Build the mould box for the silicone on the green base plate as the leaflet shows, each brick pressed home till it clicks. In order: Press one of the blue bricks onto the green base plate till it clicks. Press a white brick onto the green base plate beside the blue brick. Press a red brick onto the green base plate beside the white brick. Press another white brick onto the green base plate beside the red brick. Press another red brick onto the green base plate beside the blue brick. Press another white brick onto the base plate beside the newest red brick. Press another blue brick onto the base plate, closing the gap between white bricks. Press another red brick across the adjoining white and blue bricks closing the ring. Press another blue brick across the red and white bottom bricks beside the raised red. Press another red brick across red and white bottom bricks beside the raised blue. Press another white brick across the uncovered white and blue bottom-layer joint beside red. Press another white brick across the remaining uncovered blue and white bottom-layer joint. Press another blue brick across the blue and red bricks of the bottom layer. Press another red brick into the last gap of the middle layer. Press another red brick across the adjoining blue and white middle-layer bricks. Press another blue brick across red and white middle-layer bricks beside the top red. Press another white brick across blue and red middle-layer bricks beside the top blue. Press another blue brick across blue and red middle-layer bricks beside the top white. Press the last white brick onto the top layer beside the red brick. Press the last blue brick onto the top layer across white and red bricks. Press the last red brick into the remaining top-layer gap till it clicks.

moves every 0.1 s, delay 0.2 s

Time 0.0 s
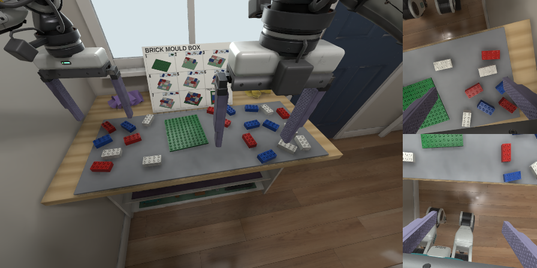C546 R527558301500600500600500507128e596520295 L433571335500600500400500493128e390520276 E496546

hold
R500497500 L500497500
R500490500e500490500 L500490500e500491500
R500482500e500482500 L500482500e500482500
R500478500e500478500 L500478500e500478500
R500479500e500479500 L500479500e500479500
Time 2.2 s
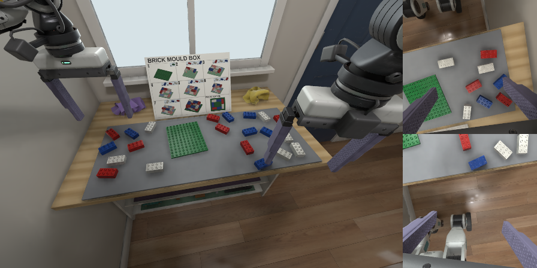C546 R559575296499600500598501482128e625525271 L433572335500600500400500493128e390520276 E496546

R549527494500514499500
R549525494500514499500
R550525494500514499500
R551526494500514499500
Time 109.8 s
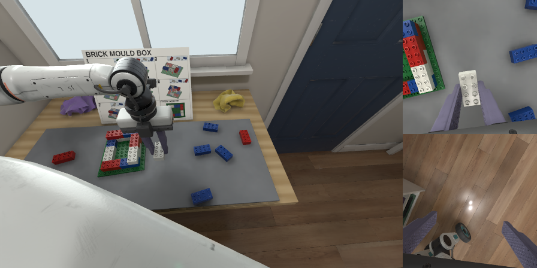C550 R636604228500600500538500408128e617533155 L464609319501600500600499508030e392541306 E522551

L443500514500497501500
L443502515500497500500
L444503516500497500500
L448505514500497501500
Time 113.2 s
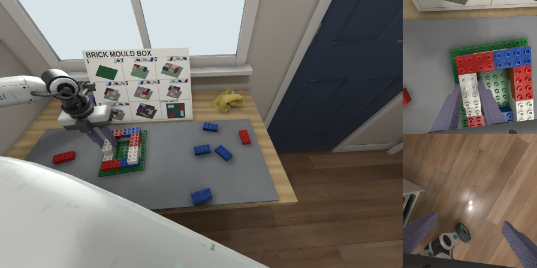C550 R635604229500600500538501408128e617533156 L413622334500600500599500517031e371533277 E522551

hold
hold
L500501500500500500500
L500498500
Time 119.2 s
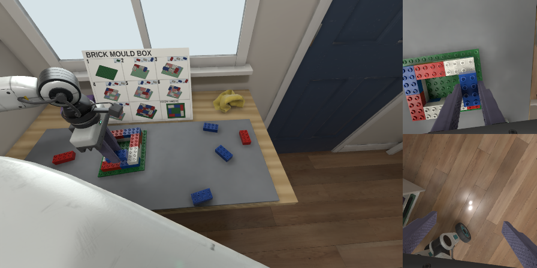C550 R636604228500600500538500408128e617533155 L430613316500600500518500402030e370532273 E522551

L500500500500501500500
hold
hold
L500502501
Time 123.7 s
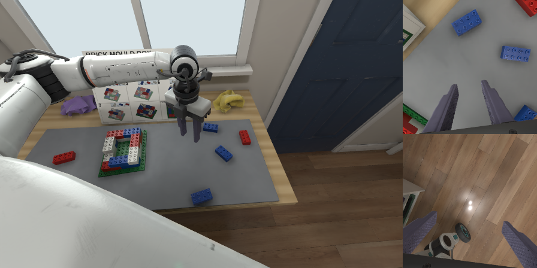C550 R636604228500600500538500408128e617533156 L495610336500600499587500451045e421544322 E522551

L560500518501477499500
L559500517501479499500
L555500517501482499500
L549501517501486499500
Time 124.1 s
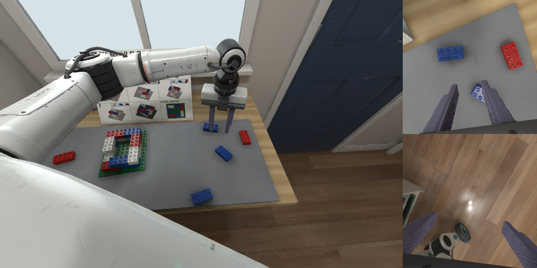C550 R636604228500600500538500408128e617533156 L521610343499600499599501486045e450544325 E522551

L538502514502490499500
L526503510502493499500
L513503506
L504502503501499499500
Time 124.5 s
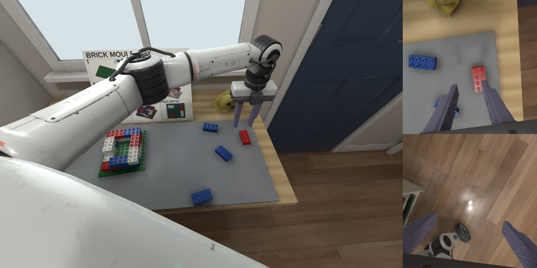C550 R636604228500600500538500408128e617533156 L542610349499600498600501508045e475543318 E522551

hold
hold
L500512502500501500500
L501525504500502500500
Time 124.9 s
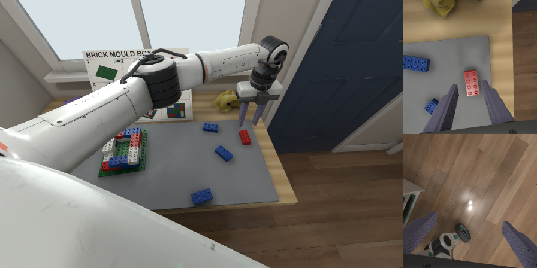C550 R636604228500600500538500408128e617533155 L546610351500600499599500511045e480542316 E522551

L501530503
L501528501
L502524500
L501518501
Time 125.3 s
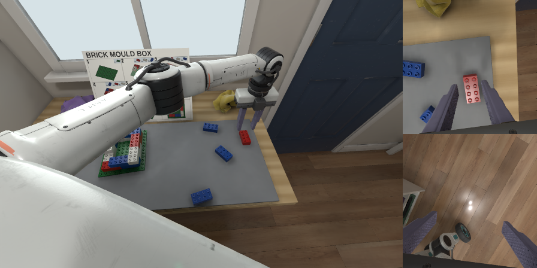C550 R636604228500600500538500408128e617533155 L546619352500600499600500510045e481546314 E522551

L501512501
L500507500501500500460
L500504500501500500460
L500501501500500500460
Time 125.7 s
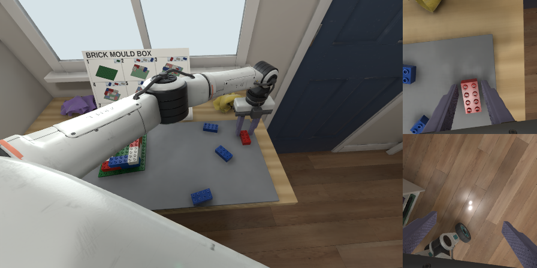C550 R636604228500600500538500408128e617533155 L547627352500600499600500510045e484550312 E522551

L500500500
L500499500500500500469
hold
L500498500
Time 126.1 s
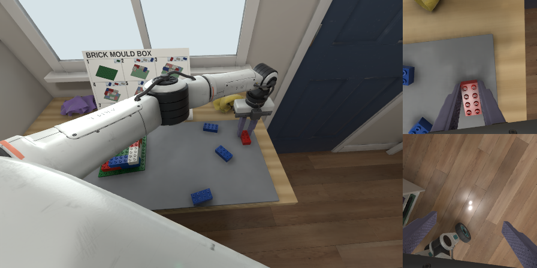C550 R636604228500600500538500408128e617533155 L547628352500600500600500509030e484550312 E522551

L500489501
L498477501
L492466499
L484461496500499500500
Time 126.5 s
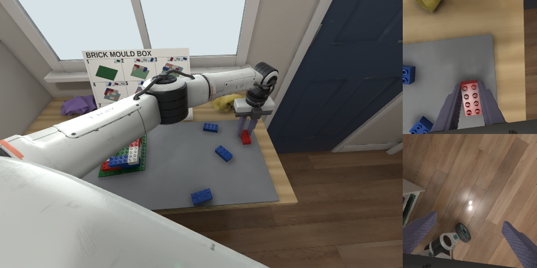C550 R636604228500600500538500408128e617533155 L547626352500600500600500510030e483549313 E522551

L468469492
L453481489
L445491488498499500500
L442498487
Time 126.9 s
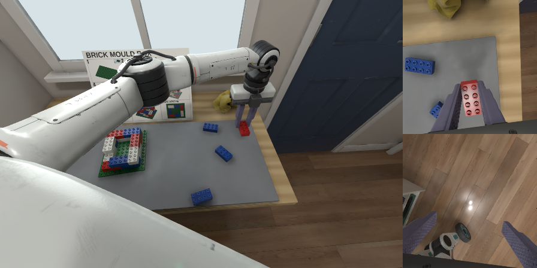C550 R636604228500600500538500408128e617533156 L539612351500600501599500510030e470544320 E522551

L441501485
L441501484499499501500
L442500485
L443501487498499501500
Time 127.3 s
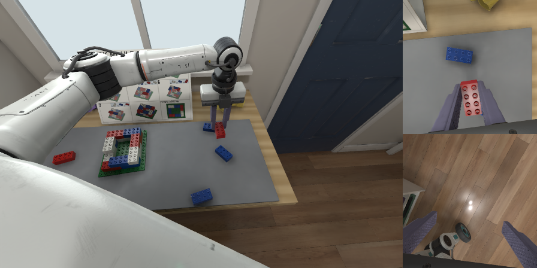C550 R636604228500600500538500408128e617533155 L514609345501600501599499511030e441545325 E522551

L444502487498499501500
L444503486499499501500
L443502486499499500500
L442502486499498500500
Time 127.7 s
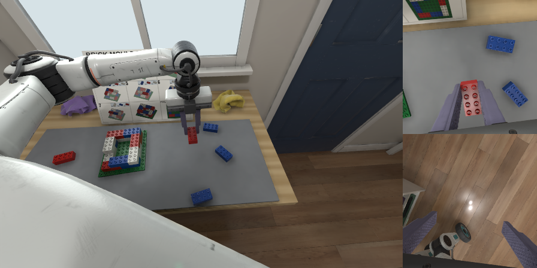C550 R636604228500600500538500408128e617533155 L490609339501600500599499513030e417545320 E522551

L442501486
L442501485499499501500
L442501485
L442502486
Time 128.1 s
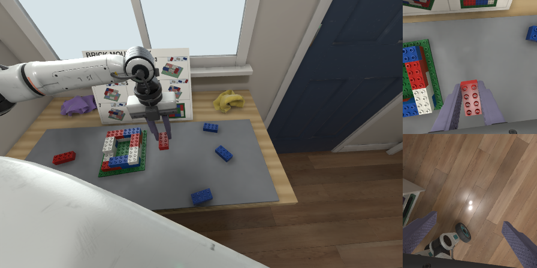C550 R636604228500600500538500408128e617533155 L464610333501600501599499515030e393542307 E522551

L441502487500499500500
L441503488
L445504488499499501500
L452506489499499501500e484489460
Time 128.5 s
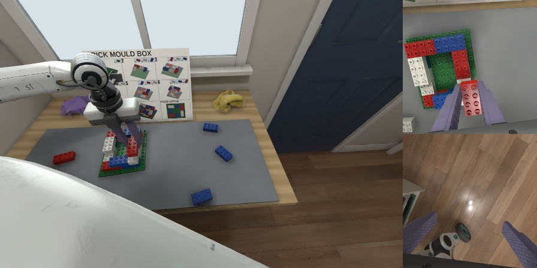C550 R636604228500600500538500408128e617533155 L439611327501600500599499516030e376536286 E522551

L464508491
L476510494
L486508497
L495503499
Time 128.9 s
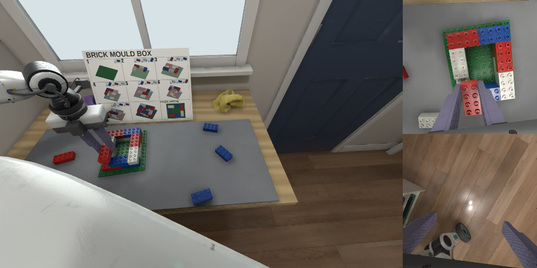C550 R636604228500600500538500408128e617533156 L418613323501600500599499517030e368531268 E522551

hold
hold
L501501501
L502504502
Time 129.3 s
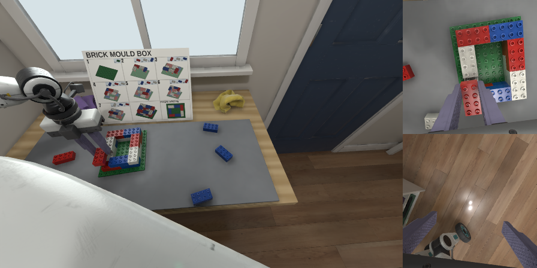C550 R636604228500600500538500408128e617533155 L414615322500600500599500517030e368530266 E522551

L502507502
L501509502
L502509502
L503508503
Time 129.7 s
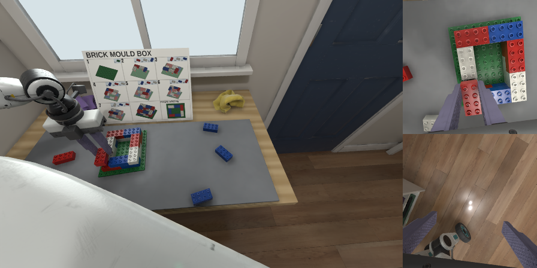C550 R636604228500600500538500408128e617533155 L415617323500600500599500517030e368530267 E522551

L502507503
L501506502
L500506501
L500508501
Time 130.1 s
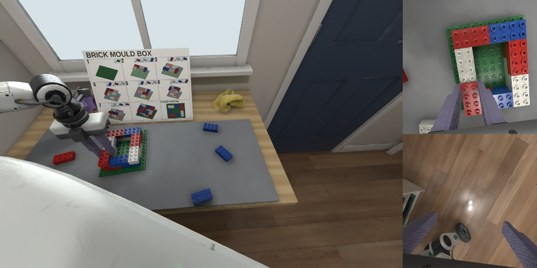C550 R636604228500600500538500408128e617533156 L416620324500600499599500517030e369531270 E522551

L500509500
L500512500
L500512500
hold
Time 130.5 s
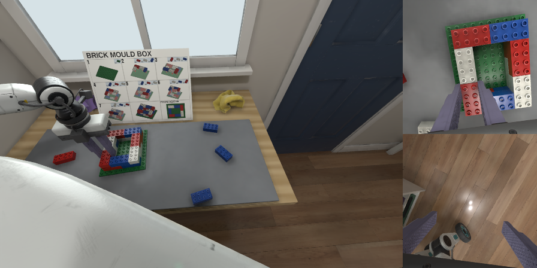C550 R635604229500600500538501408128e617533156 L416622324500600499599500517030e369531271 E522551

hold
L500505499
L500501499501500500515
hold
hold
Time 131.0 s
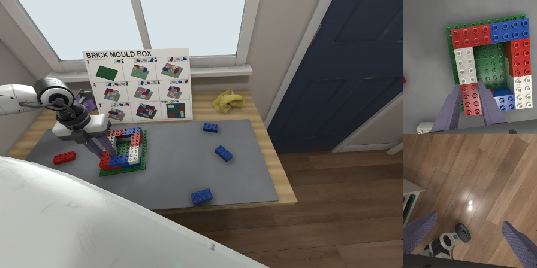C550 R635604229500600500538500408128e617533156 L416622324500600499598500517030e369531271 E522551

hold
hold
L500500499
L500498500
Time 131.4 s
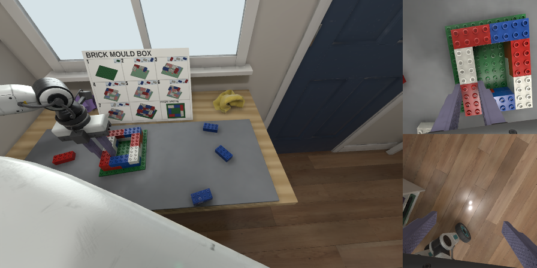C550 R636604228500600500538500408128e617533156 L416622323500600500598500517038e369531270 E522551

L500491500
L500484500
L500482497
L501484493
